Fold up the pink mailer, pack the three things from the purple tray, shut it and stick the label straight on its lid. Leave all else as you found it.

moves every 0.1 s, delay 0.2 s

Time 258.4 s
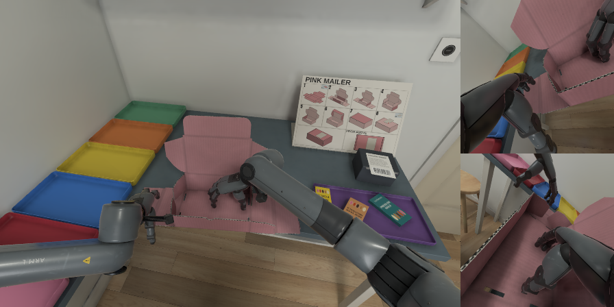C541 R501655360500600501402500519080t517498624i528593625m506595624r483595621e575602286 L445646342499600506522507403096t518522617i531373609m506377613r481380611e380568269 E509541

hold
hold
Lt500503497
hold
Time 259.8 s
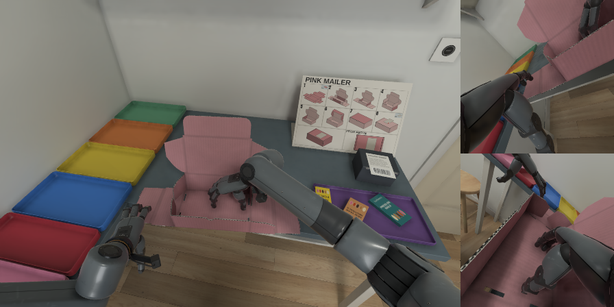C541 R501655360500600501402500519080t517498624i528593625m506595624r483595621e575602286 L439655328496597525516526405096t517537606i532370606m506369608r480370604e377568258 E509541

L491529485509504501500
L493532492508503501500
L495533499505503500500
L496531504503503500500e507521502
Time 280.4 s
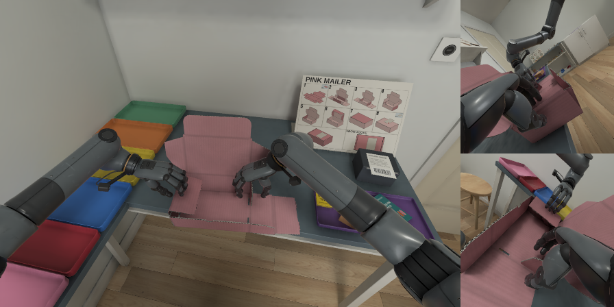C541 R520644363501600500401501511055t517511623i527582625m506583625r484582621e585598286 L458638360543590497410544508030t517477623i526430624m506430625r485429621e397594283 E509541

Rt500504500i500495500m500494500r500495500 Lm500504499
Rt500504500i499495500m500494500r500495500
Ri499495500m500494500r501494500
Rt500504500i499494500m500494500r501494500 Lm500504500
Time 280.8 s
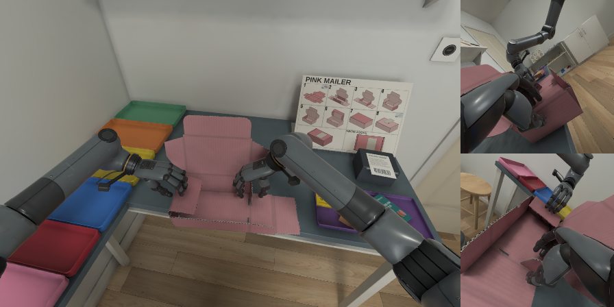C541 R520644363501600500401501511041t517518624i526576625m506575625r485576621e585598286 L458638360544590497410544508030t517477623i526430624m506430624r485429621e397594283 E509541

Rt500504500i499494500m500494500r501494500
Rt500504500i499494500m500494500r501494500
Rt500504500i499494500m500494500r501494500
Rt500504500i499494500m500494500r501494500
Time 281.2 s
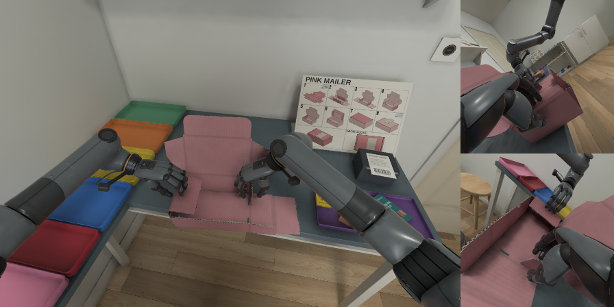C541 R520644363501600500401501511030t517522624i526569625m506568625r486568621e585598286 L458638360544590497410544508030t517477623i526430624m506430624r485429621e397594283 E509541

Rt500504500i499494500m500494500r501494500
Rt500505500i499494500m500494500r501494499 Lm500503500
Rt500505500i499493500m500494500r501494499
Rt500505500i499493500m500494500r501494500
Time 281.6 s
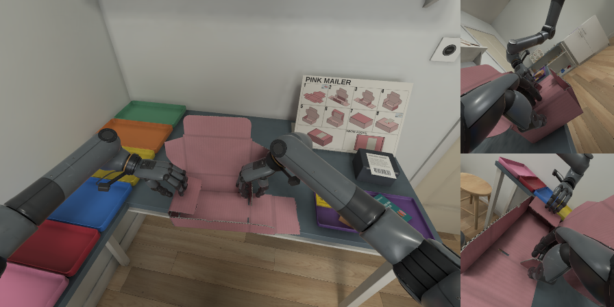C541 R520644363501600500401501511018t517526624i525562625m506560625r486561621e585598286 L458638360544590497410544508030t517477623i526430624m506430625r485429621e397594283 E509541

Rt500505500i499493499m500494499
R500501500t500505500i499494499m500494499r500495500
R500501499502500499500t500505500r500496500
R500502498504500499500t500505500r500499500
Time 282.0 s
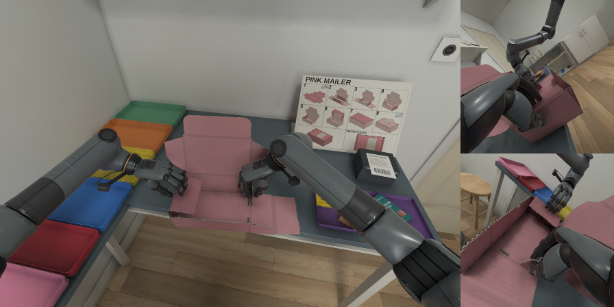C541 R520644362501600500401501511004t517532624i524553625m506553625r487555621e585598286 L458638360544590497410544508030t517477623i526430624m506430625r485429621e397594283 E509541

R500503497505500500500t501509497i500496498m500498499r500497499
R500504497505500500500t502520493i499490496m500495497r500495498
R500504497506500499500t504529487i499485493m500491495r501493497
R500504497506500499500t504527487i499486493m500491495
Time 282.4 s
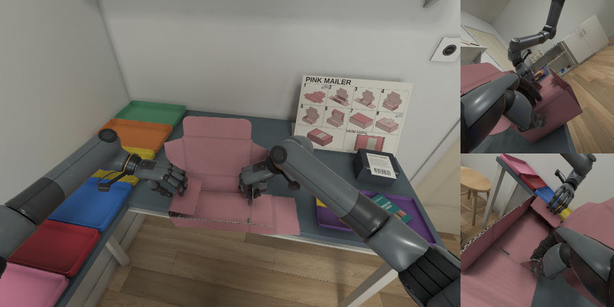C541 R519645362501600508401500511000t517536623i524550624m506552625r487554622e587600283 L458638360543590497410544508030t517477623i526430624m506430625r485429621e397594283 E509541

R501504498506501500500t504528487i499484493m500489495
R501504498505501500500 Lm500502499
R501503498504500499500
R501503498503500499500
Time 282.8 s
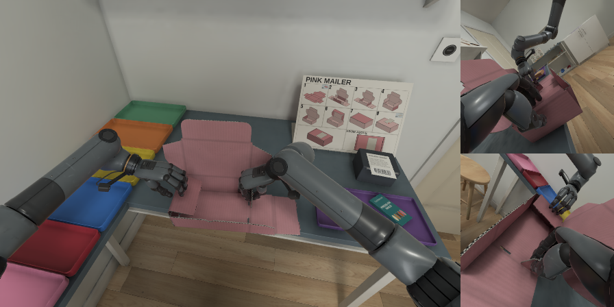C541 R519646360502599517401500512000t516537623i524549624m506552625r487554621e590602279 L458638360543590497410543508030t517477623i526430624m506430625r485429621e397594283 E509541

R501502500502501500500
hold
hold
R501501501 L501504500500500503500m500503500
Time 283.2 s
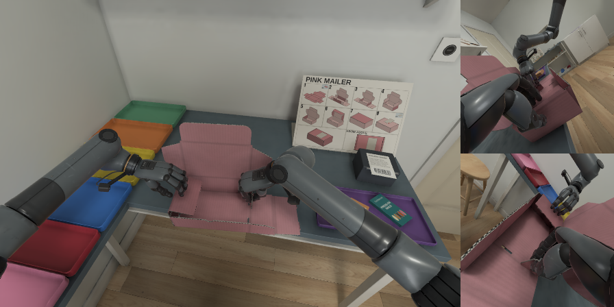C541 R519647360502598520401500511000t516537623i524549624m506551625r487553621e591603278 L458638360543590497410543508030t517477623i526430624m506430624r485429621e397594283 E509541

L503505500500500504500
L504507500500500505500
L504508500500500506500
L504509500500500507500
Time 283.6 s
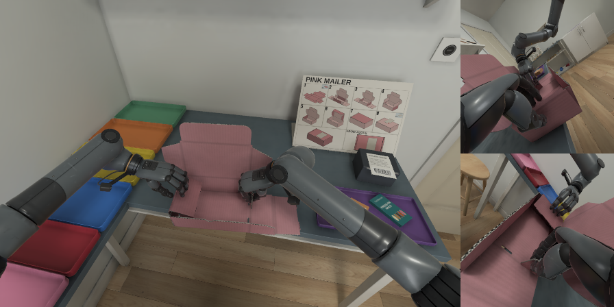C541 R519647360502598520401500512000t516537623i524549624m506551625r487553621e591603278 L459639360539592497409540508029t517477623i526430624m506431624r485429621e397593283 E509541

L503509499501500509500
L503510499501500510500m500501500
L503510500501499511500
L502511500500499511500i500500501e499493505
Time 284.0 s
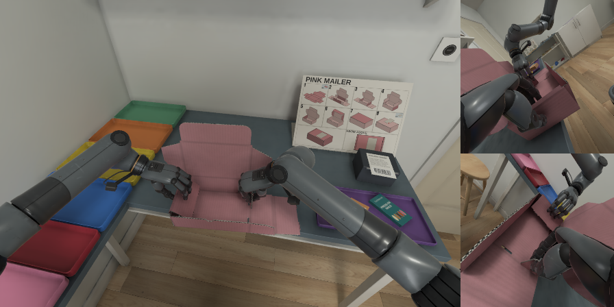C541 R519647360502598520401500512000t516537623i524549624m506551625r487553621e591603278 L461643360527596498404527509030t517477623i526430624m506430624r485429621e397592284 E509541

L501511501500500511500
L501512500501500511500
L500512499501500511500i500502500
Rt506528487 L498513499500500510500m500504500
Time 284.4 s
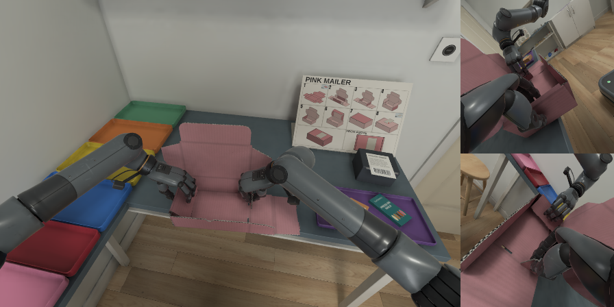C541 R519647360502598520401500511000t516536623i524549624m506551625r487554621e590603278 L462645360515599499401515509032t517477623i526428625m506428625r485429621e397590286 E509541

L497514499500500509500i500503499m500505500
L497514499500499508500r500501500
L497515499500499508500t500498500i500504499m500506499
Lm500507499
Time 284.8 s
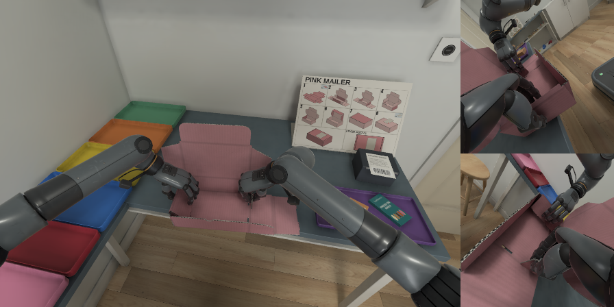C541 R519647360502598520401500511000t517536623i524549624m506552625r487554621e590603278 L463646360504600501400504509034t516479624i526429624m506427625r485429621e397589288 E509541

L494514499499500504500t501496500i500503500
Lt501495500
Lt501494500i500503501m500508499
Lt501494499
L492513500t501493499m500509499
L490513500
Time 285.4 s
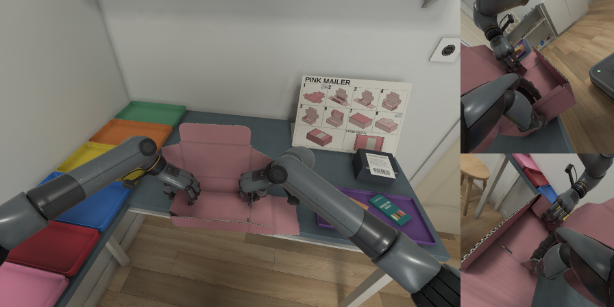C541 R519647360502598520401500511000t517536623i524549624m506552625r487554621e590603278 L463646360501600502400501509034t516479624i526430625m506428625r485430621e397589288 E509541

L488513500t501493499m500510498
L487513500t501493499
Lt501493499m500512497
Li499506499
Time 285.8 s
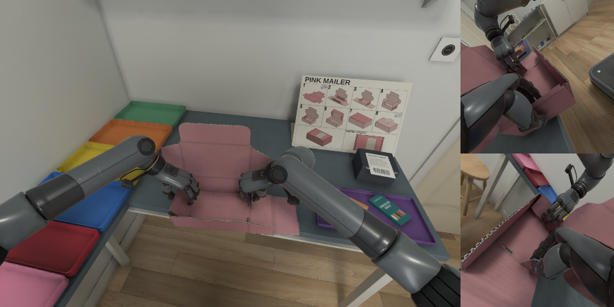C541 R519647360502598520401500511000t517536623i524549624m506552625r487555622e590603278 L462646360502600501400502509034t517477624i526428625m506426626r485429621e397589288 E509541

Lm500513497
Lm500514496
Li499507499
Rt506528488i499486493m500489494r501492496 Lm500515496
Lm500516495
Lt501493498i499508498
Lr500502500
Lm500517494
Lt502492499i499508499
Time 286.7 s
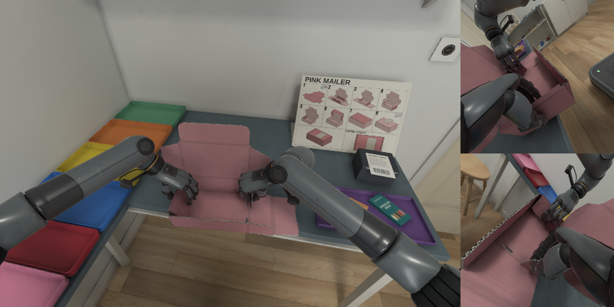C541 R519647360502598520401500511000t516536623i524548624m506552625r487555621e590603278 L462647360502600501400502509033t516478624i526429625m506427625r485429621e397589288 E509541

hold
Lt502491499m500517494
Lm500518494
hold
Lt502490499r500500499
Lm500519494
hold
Lm500520493
Lt502489498i499508499
Lr500500501
Rt507528487i499487493m500488493r501493497
Lm500521492
Lt502488498i499509498
R501501502
hold
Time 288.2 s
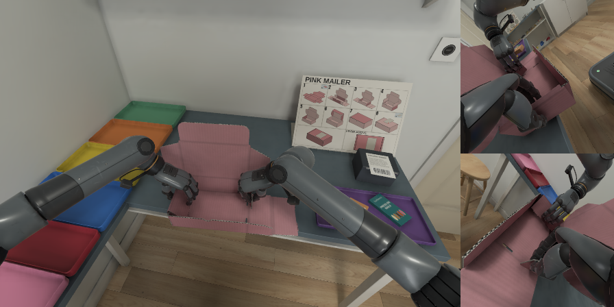C541 R519647360502598520401500511000t517536623i524549623m506552625r487555622e590603278 L462647360501600501400501509032t517478624i526430625m506428625r485430621e397589288 E509541

Lm500522491
Lt503487497
hold
Lm500523491
hold
Lt502486497
Lt502489498i500504499m500520492r500497500
L492510500t502490498i500503499m500519492r500496500
L493509500499500503500t503491498i500502499m500518492
L494507501499501503500
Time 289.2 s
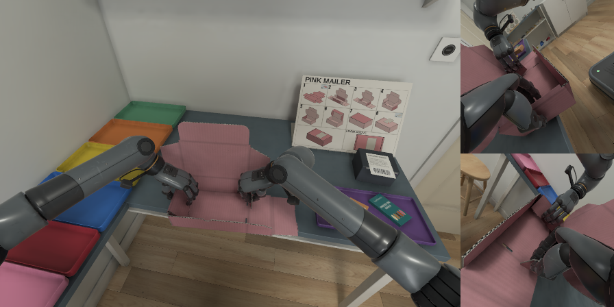C541 R519647360502598520401500511000t517536623i524549624m506552625r487555622e590603278 L462647360501600501400501509033t517478624i526430624m506428625r485428621e397589288 E509541

L496505501t502491498i500501500m500517492
L497504501499500503500t502492498
L497503501i500500501m500516493
Li500499501m500515494
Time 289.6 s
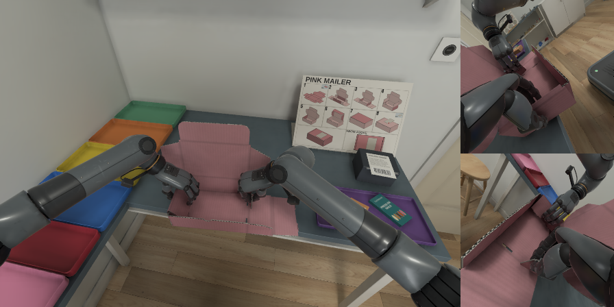C541 R519646360502598520401500511000t517536623i524549624m506552625r487555621e590603278 L463647360500600500401500511033t517479623i526430624m506429624r485426621e398589289 E509541

L496502501500500501500t501491499i500498500m500514494
Lm500513495
Rt506527488i499487494r501492496 Li500498500
Rt505523491i499489495m500492495r500494498 Lm500512495
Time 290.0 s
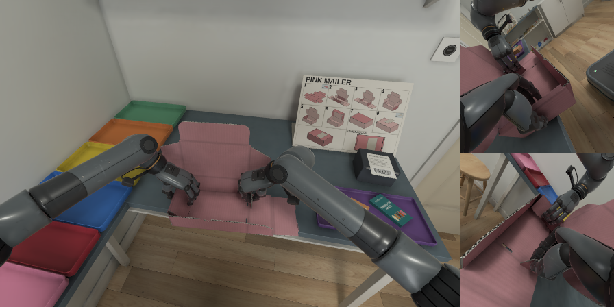C541 R519646360502598520401500511000t517536623i524549624m506552625r487555621e591603278 L463647360500600500401500512035t518480623i526428624m506429623r485426621e398589289 E509541

Rt504515495i500502500m500494497 Lt500492499m500512496
Rt502492503i503533503m500519503r499506501 Li500499500m500511496
Rt497452499i506564494m500553499r497536501
Rt496436490i507570485m500570489r494558493 Lm500510497
R500500501500500500500t499439482m500557483r494563484 Lt500492499
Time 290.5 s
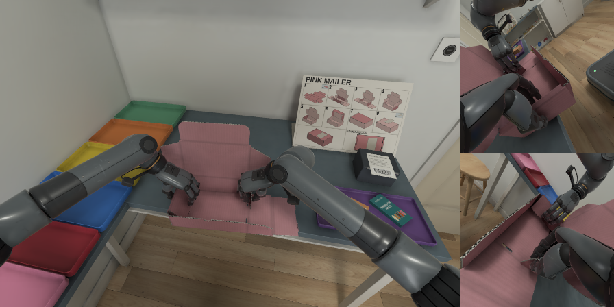C541 R519647360503598520401500512032t518526626i526579627m506571628r486564623e591603277 L462647360500600500401500512036t517480624i526426625m506429623r485426621e398588289 E509541

R499500500t502465482 Lm500509498
Rt503484489i501510493m500510492 Lm500508498
Rt501494495m500506495r499508494 Lm500507498
Ri500504497r499505496 L498503500m500507499
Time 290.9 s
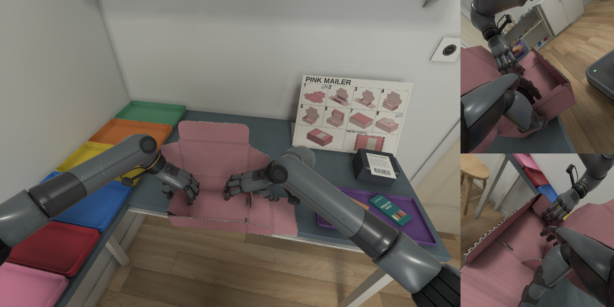C541 R519647360503598520401500512096t517465608i531626610m506627611r480626608e591603277 L462647360500600500401500512036t517480624i526426625m506429623r485426621e398588289 E509541

Rt500502502i499495504m500497503r500497503 Lt499493499m500506499
R500496499496502501500t500505503i499493505 Lm500505499
R499492497492505501500i499493505m500494504r501494505 Lm500505499
R498491497490506501500t500504503i499496503m500495503r500496503 Lm500504499
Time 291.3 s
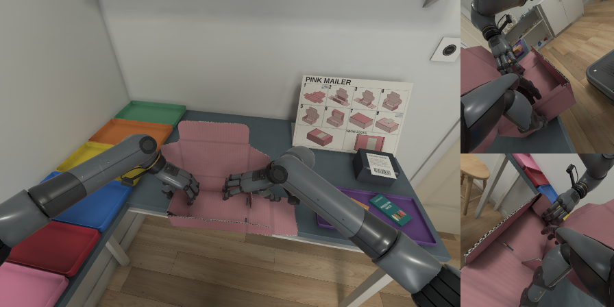C541 R519646359502598517401500513096t517465608i531625611m506627612r480626609e591603278 L462647360500600501401500511036t517480624i526426625m506429624r485426621e398588289 E509541

R499491497490506502500t500504505 Lm500503500
R499491497490506502500t500504503i500498501m500499501
R498492496490507502500t500500501i500499501m500500501 Lm500503500
R498493495492509502500t499501501m500501500 Lt499494499m500502500
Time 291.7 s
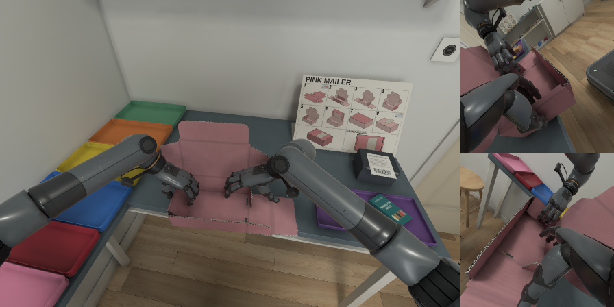C541 R519642357501600502402501522096t517471613i531621614m506622614r480622611e589601280 L462647360500600501401500511036t517480624i526426625m506429624r485426621e398588289 E509541

R498494495495511501500t499505503i500497502m500498501
R499495494499513499500t500499501i500501500m500499501 Lm500501500
R498495493501515499500i500501499m500499500 Lm500501501
R498496493501516499500t500497499 Lt500495499
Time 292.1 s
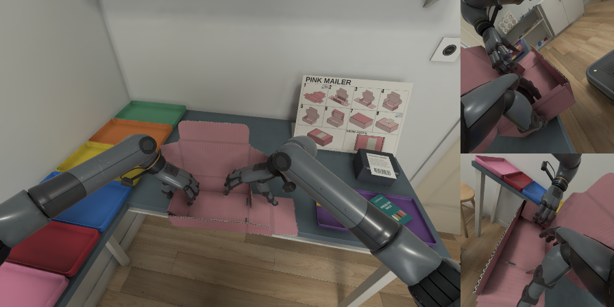C541 R518639354500600495407502538096t517474615i531619615m506622615r480622611e591603278 L462647360500600500401500511036t517479623i526426625m506428624r485426621e398588289 E509541

R498496494502516499500 Lm500501501
R497496494502516499500t499495497e504506490 Lt500496499
R496497494502516499500 Lm500501500
R497498495502516499500
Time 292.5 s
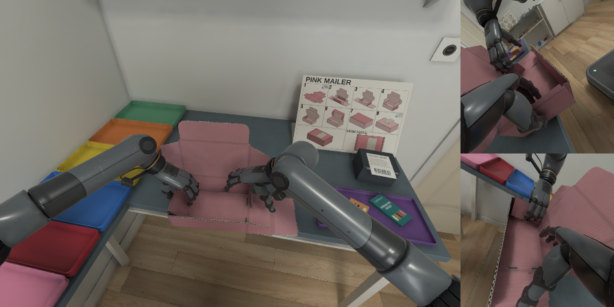C541 R517637351500600497420502560096t517473616i531621614m506622615r480622611e593606273 L462647360500600500401500511036t517479623i526426625m506427625r485426621e398588289 E509541

R498499495502516499500 Lt500497500
R498500495502516500500
R497500496502516501500
R498501496502516501500 Lt500497500m500501500
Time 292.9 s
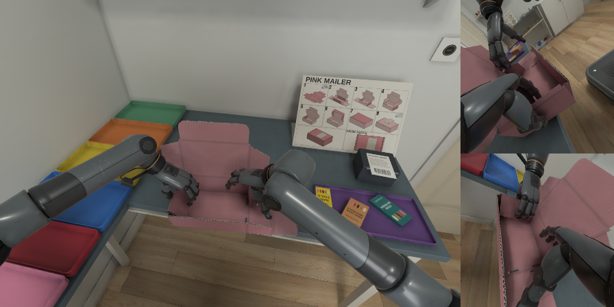C541 R515636349500600500437500578096t517471615i531621613m506622615r480622611e592610269 L462647360500600500401500511037t517479623i526426625m506426625r485426621e398588289 E509541

R498501496502516500500
R498501496502516500500 Lt500498500i500501500
R499501497502516501500
R499502498501516501500
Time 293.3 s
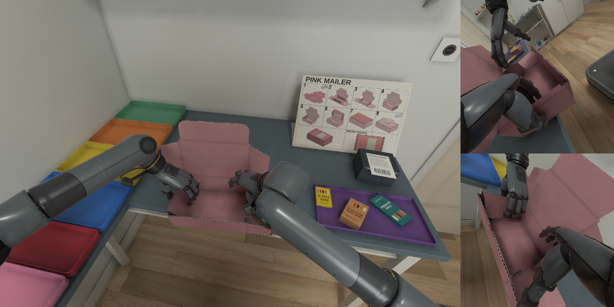C541 R514636347500600504459497591096t517471615i531621613m506622615r480622611e588615265 L462647360499600500401499511037t517480624i526426625m506426625r485426621e398588289 E509541

R499502498501515500500
R499502499502514500500 Lt500498500m500500499
R499502501503514500500
R499504501503514500500
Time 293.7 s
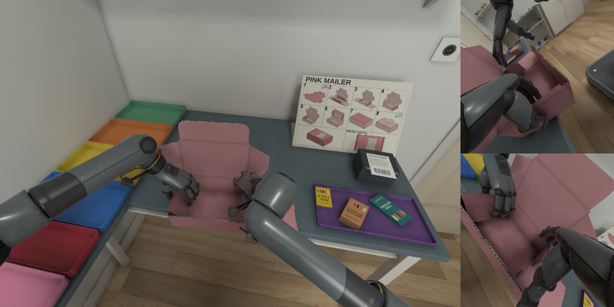C541 R514637347499600506481494598096t517471615i531621613m506622615r480622611e583618262 L462647360499600500401499511037t517480624i526426625m506426625r485426621e398588289 E509541

R499505500502513500500
R499505500502512499500 Lt500499499
R498505500502512499500
R499505500502511500500 Lm500500501
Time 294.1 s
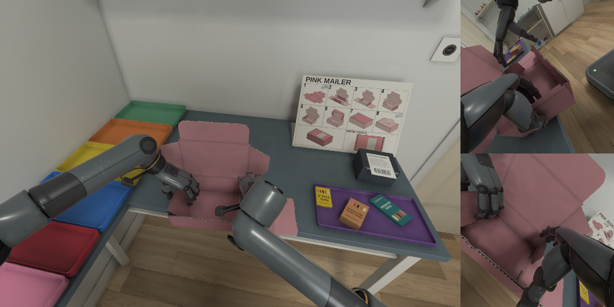C541 R513639347501599510502490599096t517471615i531621613m506622615r480622611e578621261 L462647360499600500401499511037t517480624i526426625m506426624r485426621e398588289 E509541

R500504500502509500500 Lt500499500
R500503500501506500500
hold
hold
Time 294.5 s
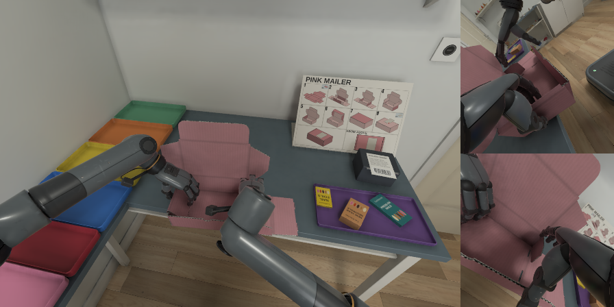C541 R513640347503599512515487598096t517471615i531621613m506622615r480622611e574622260 L462647360499600500401499511038t517480623i526426625m506426625r485426621e398588289 E509541

R500501501t500502501i500498502m500498502r500497502
R500502501t500505502i500496503m500496503r501495504e503498502
R500503502i499495504r501495504
R501503502i499495503m500496503r500496503
R501502502t500501500r500498501
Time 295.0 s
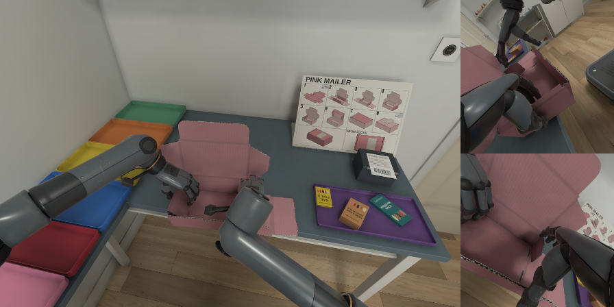C541 R513641347503599512515487598096t517474616i530619616m506619617r481619614e574622261 L462647360499600500401499511038t517480623i526426625m506426625r485426621e398588289 E509541

R501502502
R500502501t500500499i500501500 Lt500499501
Rt500502501i500498501m500498501
Rt500506503i500495502m500497501
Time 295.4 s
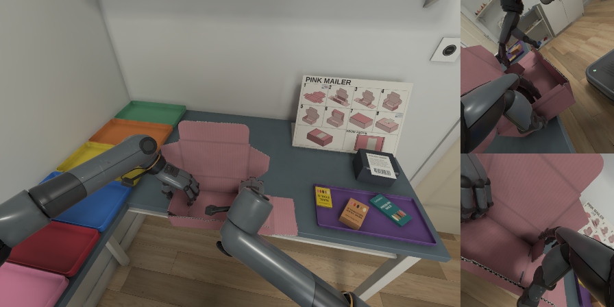C541 R513642348503599513515487598096t517477617i530615618m506616619r481616616e574622261 L462647360499600500401499511038t517480623i526426625m506426625r485426621e398588289 E509541

Rt500501500i500499500m500499500
Rt500499499i500502499
Rt500500499i500502499r501495503 Lt501499499m500501500
Rt500506503i500496502m500497502r501493504
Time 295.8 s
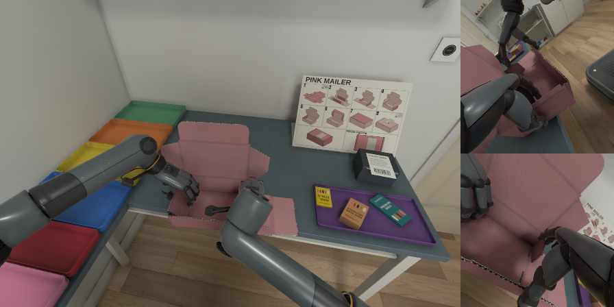C541 R513642348503599513515487598096t517480618i530613619m506616619r481616616e575622261 L462647360499600500401499511038t517480624i526426625m506426625r485426621e398589289 E509541

R500500502t500516505i499490504m500494502
R500500503t500526507i499485505m500491503
R500500503t500527505i499487504m500491502
R500499503t501521503i500490503m500493502r500499501
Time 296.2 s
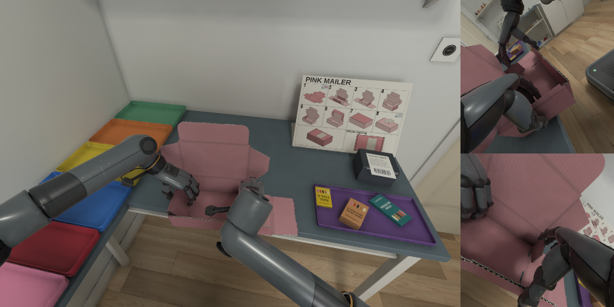C541 R513642349503599513515487598096t516487620i529608621m506613620r482610620e574622261 L462647360499600500401499511038t517481624i526426625m506426625r485426621e398589289 E509541

Rt501484497i501507499m500501502r500501500
Rt501474495 Lt499498500m500499500
Rt501475495i501510498
Rt500492497m500501500
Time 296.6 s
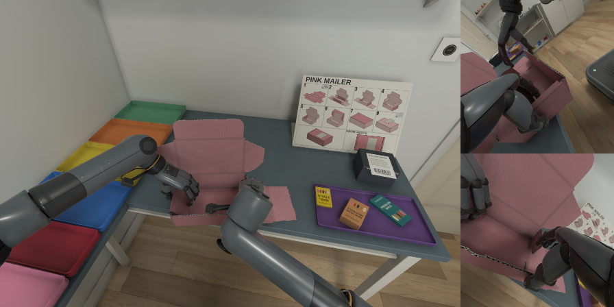C541 R513642349503599512515487598090t517498624i529602624m506607623r482609620e574621262 L462647360499600500401499511038t518481624i526425625m506427625r485426621e398588288 E509541

Rt500501500 Lt499498500
Lt498498500i500502500
hold
hold
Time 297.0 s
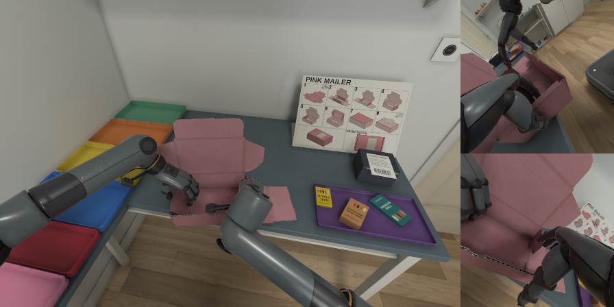C541 R513642349503599512515487598096t517485621i529609622m506609623r482610620e574621262 L462647360499600500401499511039t517481624i526425625m506426625r485426621e398588288 E509541

Lt499498499
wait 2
R496500498499497500500 L500500500500497500500
R491500496497494500500 L500500501500495500500t499497500i500503500
R489500496496494500500 L500500501500494500500
R489500496496494501500 L500500502500494500500t500497500
R489500496496494501500 L500500502500493501500
